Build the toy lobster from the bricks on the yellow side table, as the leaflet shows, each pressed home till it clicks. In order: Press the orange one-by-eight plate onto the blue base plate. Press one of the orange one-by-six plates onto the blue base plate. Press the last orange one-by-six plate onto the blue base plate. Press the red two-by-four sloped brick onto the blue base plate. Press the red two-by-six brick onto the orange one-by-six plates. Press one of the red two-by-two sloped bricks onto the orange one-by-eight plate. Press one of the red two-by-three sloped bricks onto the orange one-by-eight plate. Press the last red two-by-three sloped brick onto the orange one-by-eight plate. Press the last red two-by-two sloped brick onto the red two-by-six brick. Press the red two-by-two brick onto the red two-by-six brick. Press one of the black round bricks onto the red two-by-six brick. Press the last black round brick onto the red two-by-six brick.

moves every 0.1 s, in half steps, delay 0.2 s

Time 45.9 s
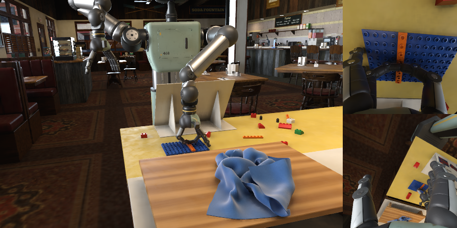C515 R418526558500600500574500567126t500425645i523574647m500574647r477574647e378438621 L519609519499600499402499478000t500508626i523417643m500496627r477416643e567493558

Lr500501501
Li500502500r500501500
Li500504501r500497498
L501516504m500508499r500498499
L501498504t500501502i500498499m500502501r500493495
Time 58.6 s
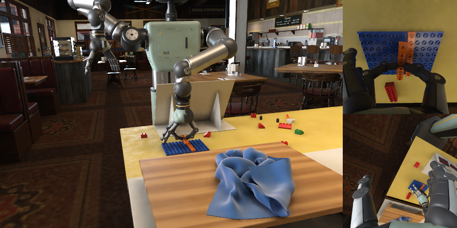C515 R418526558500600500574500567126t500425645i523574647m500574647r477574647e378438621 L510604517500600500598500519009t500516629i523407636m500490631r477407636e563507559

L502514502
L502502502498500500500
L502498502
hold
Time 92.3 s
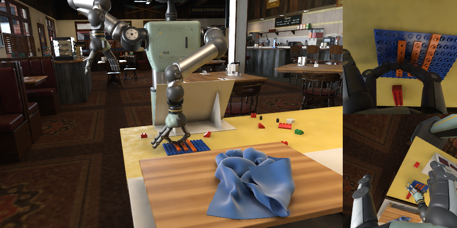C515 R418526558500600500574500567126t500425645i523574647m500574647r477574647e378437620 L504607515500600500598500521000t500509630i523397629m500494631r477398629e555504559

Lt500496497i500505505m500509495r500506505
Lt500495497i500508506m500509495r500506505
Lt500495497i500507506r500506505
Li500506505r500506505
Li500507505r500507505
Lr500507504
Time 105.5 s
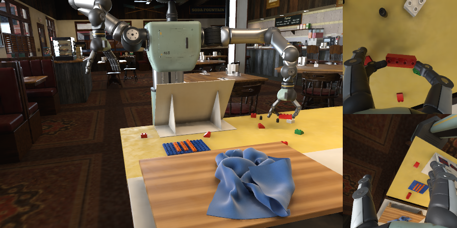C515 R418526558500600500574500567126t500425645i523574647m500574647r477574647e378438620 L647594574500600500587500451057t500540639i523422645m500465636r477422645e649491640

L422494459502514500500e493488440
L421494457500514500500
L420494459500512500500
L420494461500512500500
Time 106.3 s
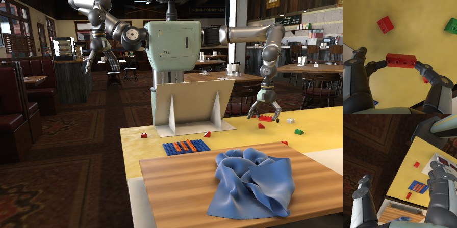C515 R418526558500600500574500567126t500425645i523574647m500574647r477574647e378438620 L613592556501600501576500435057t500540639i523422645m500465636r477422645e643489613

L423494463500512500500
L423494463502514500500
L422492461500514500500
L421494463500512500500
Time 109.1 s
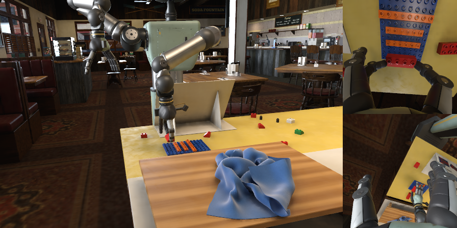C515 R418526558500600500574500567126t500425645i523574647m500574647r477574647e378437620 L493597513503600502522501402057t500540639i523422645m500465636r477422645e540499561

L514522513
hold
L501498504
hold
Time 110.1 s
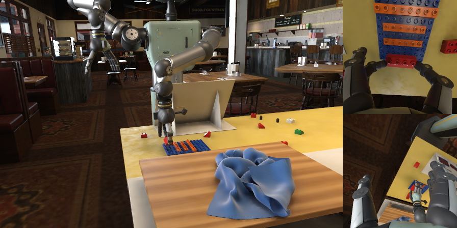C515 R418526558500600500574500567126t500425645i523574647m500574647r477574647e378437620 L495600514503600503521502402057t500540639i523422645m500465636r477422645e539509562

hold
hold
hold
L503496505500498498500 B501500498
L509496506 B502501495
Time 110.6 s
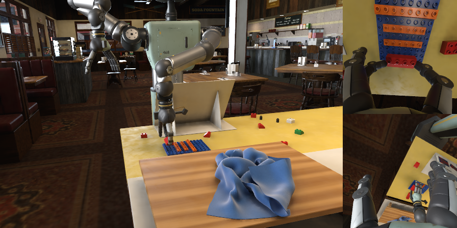C515 R418526558500600500574500567126t500425645i523574647m500574647r477574647e378437620 L495601514503600503521502402057t500540639i523422645m500465636r477422645e540509562

L517498507500496500500 B503502490
L525500509500494502500 B503502486
L526498511500492502500 B504503483
L526498511500492500500 B505503482
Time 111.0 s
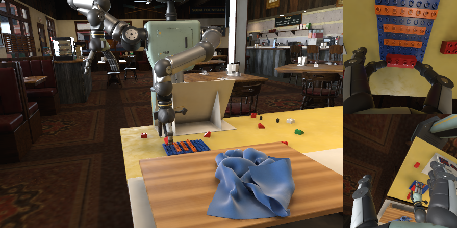C515 R417526559500600500575500566126t500425645i523574647m500574647r477574647e378437623 L495600514504600503521502402057t500540639i523422645m500465636r477422645e543509559

L526498511500494500500 B506503481
L525498509500494500500 B505503483
L521498508500494500500 B504503486
L515498507 B502502490
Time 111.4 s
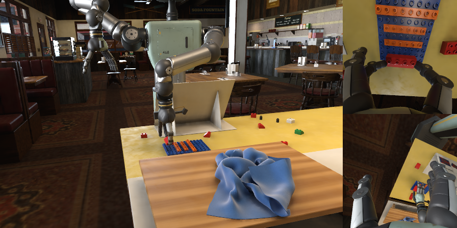C515 R414526562500600500579500562126t500425645i523574647m500574647r477574647e379437628 L495600514504600503521502402057t500540639i523422645m500465636r477422645e548511554

L509498506 B501501495
hold
hold
hold
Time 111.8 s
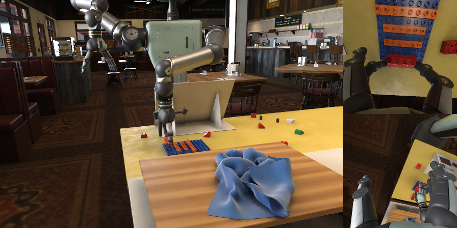C515 R413526564500600500580500560126t500425645i523574647m500574647r477574647e379437630 L495600514504600503521502402057t500540639i523422645m500465636r477422645e550511552

hold
hold
hold
L502502502
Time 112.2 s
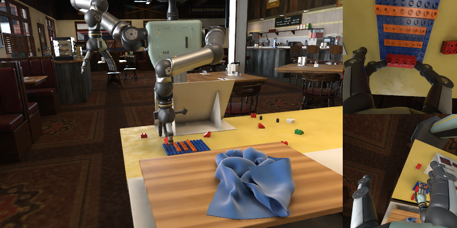C515 R413526563500600500580500560126t500425645i523574647m500574647r477574647e379437629 L495600514504600503521502402057t500540639i523422645m500465636r477422645e550511552

L500506500
L498510500500498498500e481494503
L498512500
L498510500e481492503
L500506500
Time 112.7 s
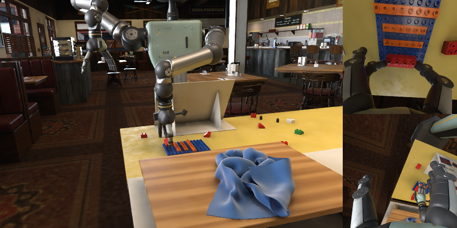C515 R413526563500600500580500560126t500425645i523574647m500574647r477574647e379438630 L495602514505600504521503402057t500540639i523422645m500465636r477422645e547511552

hold
hold
hold
hold
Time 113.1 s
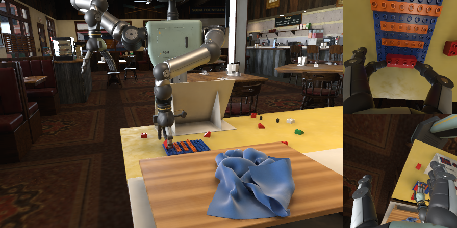C515 R413526563500600500580500560126t500425645i523574647m500574647r477574647e379437629 L494604514505600504522503402057t500540639i523422645m500465636r477422645e546510552

L502502500
L502508500e487496502
L502506502
L502502502
L504502503e493492497
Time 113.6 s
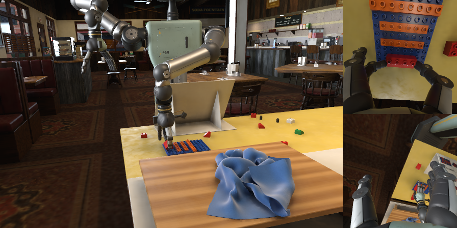C515 R413526563500600500580500560126t500425645i523574647m500574647r477574647e379437629 L494605513505600504521503402057t500540639i523422645m500465636r477422645e545509552

hold
L502500502
L502502502e490494500
L502504502
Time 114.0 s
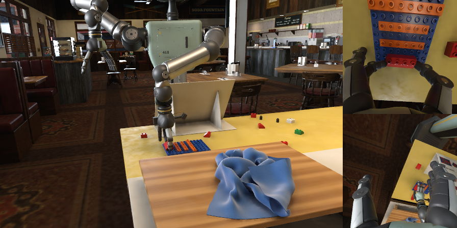C515 R413526563500600500580500560126t500425645i523574647m500574647r477574647e379437629 L494606513505600504521503402057t500540639i523422645m500465636r477422645e545508552

hold
L504502503e492494499
L504504503
hold
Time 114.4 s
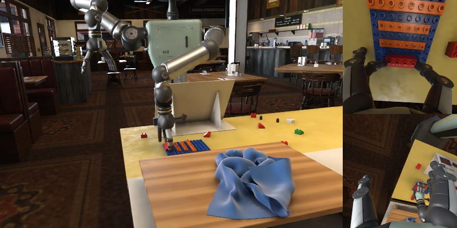C515 R413526563500600500580500560126t500425645i523574647m500574647r477574647e379437629 L494606513505600504522502402057t500540639i523422645m500465636r477422645e544507552

L502498502
hold
hold
hold
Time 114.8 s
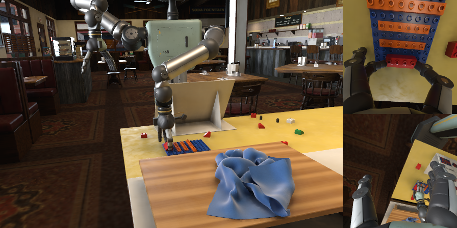C515 R413526563500600500580500560126t500425645i523574647m500574647r477574647e379437629 L494606513505600503522502402057t500540639i523422645m500465636r477422645e544506552

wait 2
L504500503
L504506503
L504512503
L504514503
L503516505
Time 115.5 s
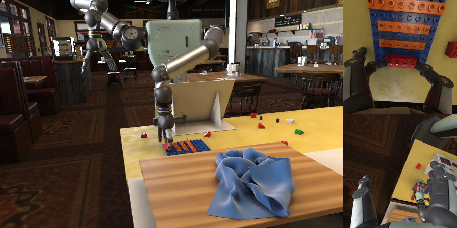C515 R413526564500600500580500560126t500425645i523574647m500574647r477574647e379437629 L494607513505600503522502402056t500540639i523422645m500465635r477422645e544506552

L503518505
L503520505
hold
L503520505
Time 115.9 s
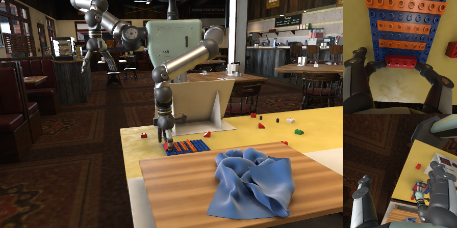C515 R413526564500600500580500560126t500425645i523574647m500574647r477574647e379437629 L494607513505600502522501402056t500539638i523422645m500465634r477422645e544507552

hold
L503520505
L503522505
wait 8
L503522505
L503526505
L503528507
L503530507
hold
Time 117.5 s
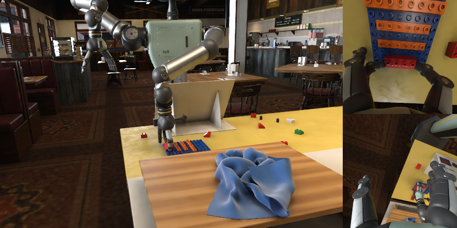C515 R413526564500600500580500560126t500425645i523574647m500574647r477574647e379437629 L494608513505600502522501402057t500538637i523422645m500464634r477422645e544507552

L503530505
L501528506
L501530506
hold
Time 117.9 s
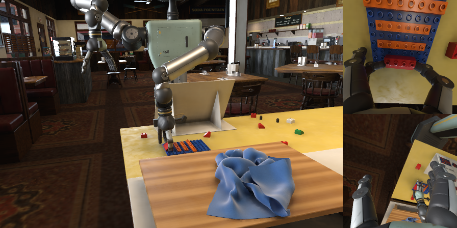C515 R413526564500600500580500560126t500425645i523574647m500574647r477574647e379437628 L495608513505600501522500402056t500537636i523422645m500463634r477422645e543507552

hold
L501532506
hold
Lt500485500m500527494
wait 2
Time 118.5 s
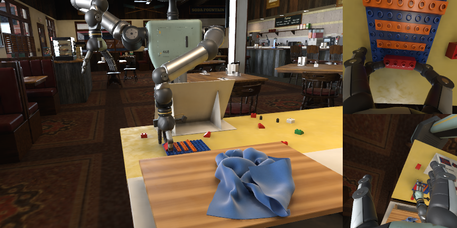C515 R413526564500600500580500560126t500425645i523574647m500574647r477574647e379437628 L495608513505600501522500403056t500537635i523422645m500463633r477422645e543508553

hold
L503522507t500489499m500517498
L503512507t500498500m500504500
L503510507t500500501m500500501
L503508507t500501501m500500502
L501504508t500501502m500500503
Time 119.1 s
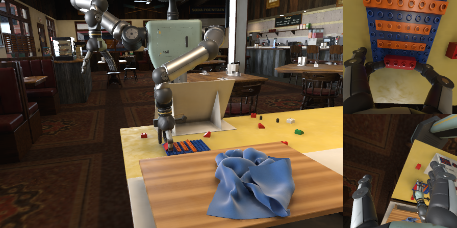C515 R412526563500600500580500560126t500425645i523574647m500574647r477574647e379437629 L495608513505600502522501402058t500537635i523422645m500462634r477422645e544507552

L501502508t500502503m500500503
L501498508t500506508m500497507
L501496506t500509511i500489494m500494511r500489494
L501492504t500509510i500486492m500495509r500486492
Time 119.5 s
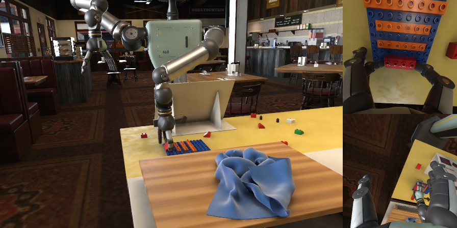C515 R413526563500600500580500560126t500425645i523574647m500574647r477574647e379437629 L495608513505600503522502402061t500539636i523422645m500460637r477422645e544507552

L501492504500500502500t500508508i500486492m500499505r500486492
L502488502499500504500t500504504i500487491r500487491
L504480501499500506500t500500501i500488491r500488491e520482491
L502474502497500506500t500498499
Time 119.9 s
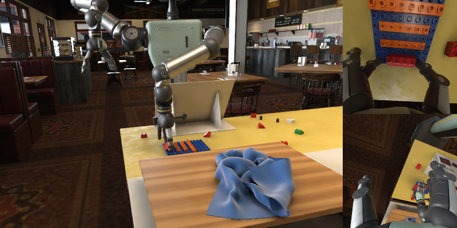C515 R413526564500600500580500560126t500425645i523574647m500574647r477574647e379437629 L495606513504600502522501402075t500547646i523409638m500454647r477409638e547505551

L503478505497500504500t500498498i500494495r500494495
L503482507e511484498
L503488505500500502500
hold
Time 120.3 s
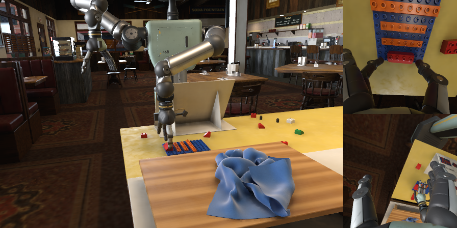C515 R413526564500600500580500560126t500425645i523574647m500574647r477574647e379437629 L495601513501600500522500402072t500546646i523398630m500455647r477398630e551501550

hold
hold
hold
hold
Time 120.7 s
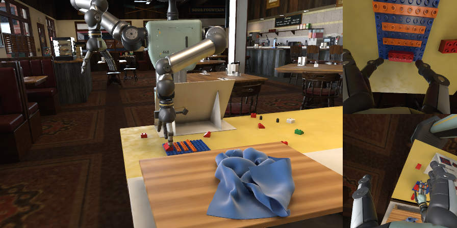C515 R413526563500600500580500560126t500425645i523574647m500574647r477574647e379437629 L495600514500600501522500402072t500545645i523398630m500455647r477398629e552500550

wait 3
L502500500t500497496m500503496
L505500497t500496494m500505494
L505500497t500496493m500505493
L505498497t500496493m500504493
L505498495t500496493m500504493
L507498495m500504493
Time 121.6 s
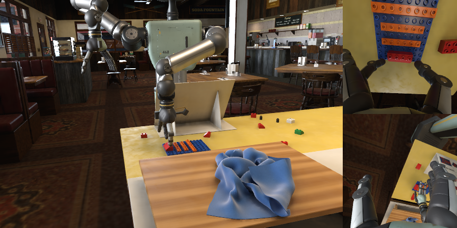C515 R413526563500600500580500560126t500425645i523574647m500574647r477574647e379437629 L495600513500600501522501402062t500541640i523398630m500461641r477398629e552501550

L504498499t500498496m500505493
Lt500499498m500505496
Lt500499497m500505497
Lt500498497m500505499
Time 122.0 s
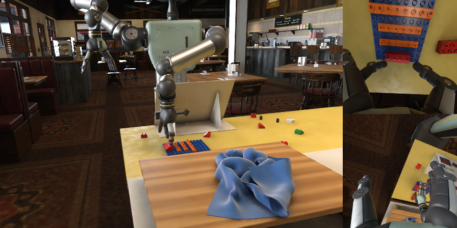C515 R413526563500600500580500560126t500425645i523574647m500574647r477574647e379437629 L496600511500600501522501402052t500536633i523398630m500467632r477398629e552500550

L502502502t500497497
L502504502t500496498m500505500
L502508502t500496499m500505500
L504510501t500496500m500505500
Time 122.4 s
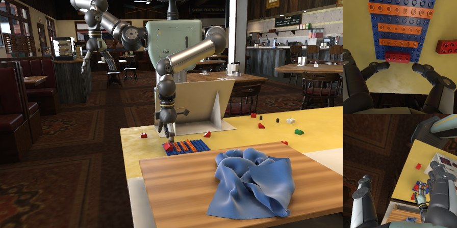C515 R413526563500600500580500560126t500425645i523574647m500574647r477574647e379437629 L496601512500600501522501402044t500534629i523398630m500472631r477398629e551501550

L504512503m500505500
L502510502t500494501m500505500
L502506502t500494500m500505500
L502502502t500495500m500505500
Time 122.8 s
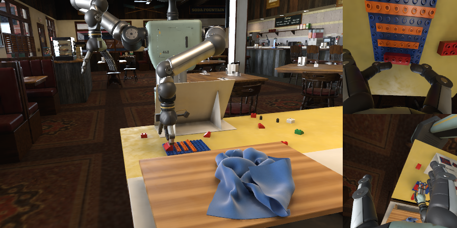C515 R413526563500600500580500560126t500425645i523574647m500574647r477574647e379437629 L496603511500600501522501402035t500530629i523398630m500478631r477398629e551502550

Lt500496500m500505500
Lt500496500m500505500
Lt500496500m500505500
Lt500495500m500505500
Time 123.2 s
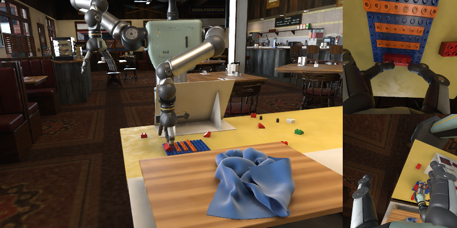C515 R413526563500600500580500560126t500425645i523574647m500574647r477574647e379437629 L496604511500600501522500402024t500525629i523398630m500483631r477398629e550503550

Lt500495500m500505500
L502502502t500495500m500505500
L502506502t500495499m500505500
L502510502t500495499m500505500
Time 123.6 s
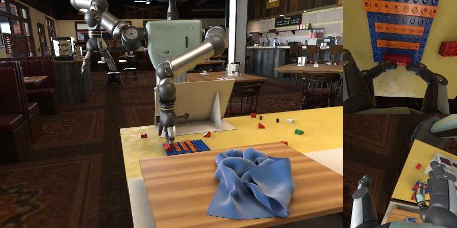C515 R413526563500600500580500560126t500425645i523574647m500574647r477574647e379437629 L496604511500600501522500402013t500520630i523398630m500489631r477398629e550503550

L502514502t500495500m500505500
L501516504
L501516504t500497501
L501516504t500497501
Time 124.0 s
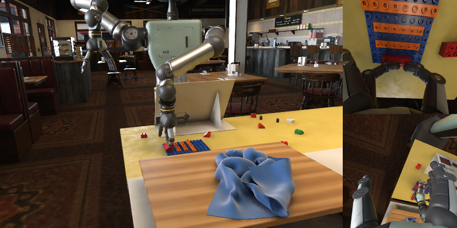C515 R413526564500600500580500560126t500425645i523574647m500574647r477574647e379437629 L496606511500600500522500402002t500515628i523398630m500495630r477398629e550504550

L503518505
L503520505t500501502m500501501
L504522503t500500501i500502502m500503500r500504503
Lt500500501i500505505m500505499r500506505
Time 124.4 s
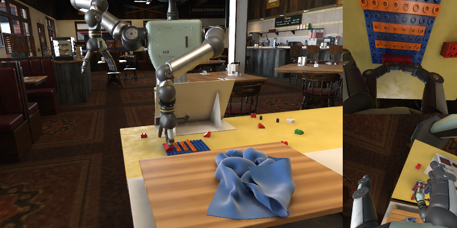C515 R413526564500600500580500560126t500425645i523574647m500574647r477574647e379437629 L496606511500600500522500402000t500511626i523398630m500496628r477398629e549504551

Lt500499501i500508506r500506505
L504522503i500507506m500506500r500506505
Li500506505r500506505
L504522503i500507505m500505501r500507505
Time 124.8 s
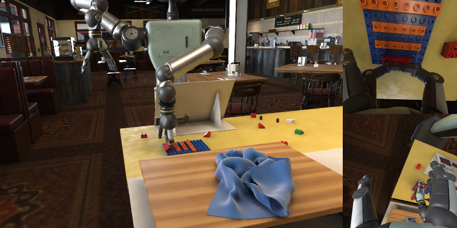C515 R413526564500600500580500560126t500425645i523574647m500574647r477574647e379437629 L496607511500600500522500402000t500511624i523404635m500497626r477403634e549505551

Lr500507504
Li500504503r500506504
L506524503r500507504
Lr500507504
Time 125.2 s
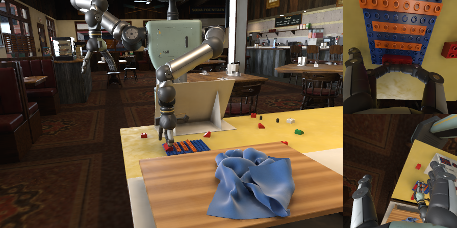C515 R413526564500600500580500560126t500425645i523574647m500574647r477574647e379437629 L495607511500600500522500402000t500511624i523413642m500497625r477411640e549505551

Lr500505503
Lr500504502
Lr500503501
Lr500502501
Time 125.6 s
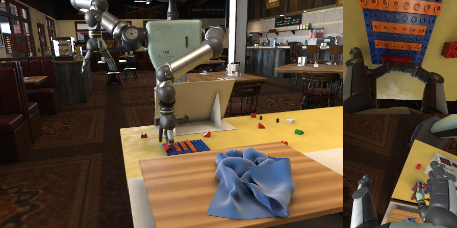C515 R413526564500600500580500560126t500425645i523574647m500574647r477574647e379437629 L495607511500600500522500402000t500511624i523412640m500497625r477418643e549505551

L506526503r500502501
L506528503r500502501
L506530503
L506532503r500501500
L506534503r500501500
